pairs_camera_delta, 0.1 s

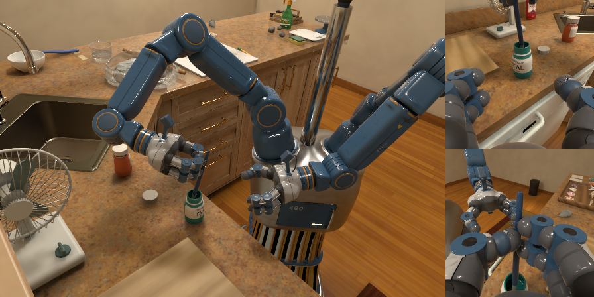R -56 36 712, 92 39 -8, -30 55 -78, 0, tips 0 -10 108, 15 7 111, -15 8 111. L 74 99 782, -98 20 -1, -13 -60 79, 74, tips 0 49 116, 15 -47 118, -15 -47 117. Camera 641, 6 -80 -60

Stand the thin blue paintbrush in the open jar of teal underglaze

R: position x=-4 y=+19 z=+15 rotation rx=+0.1 ry=-0.1 rz=+0.2 thumb thumb_x=+0 thumb_y=+2 thumb_z=-2 index index_x=+0 index_y=-2 index_z=-1 middle middle_x=+0 middle_y=-3 middle_z=-1 | L: position x=+0 y=+0 z=+0 grip=+1 thumb thumb_x=+0 thumb_y=+1 thumb_z=+0 index index_x=+0 index_y=+0 index_z=+0 middle middle_x=+0 middle_y=-1 middle_z=+0
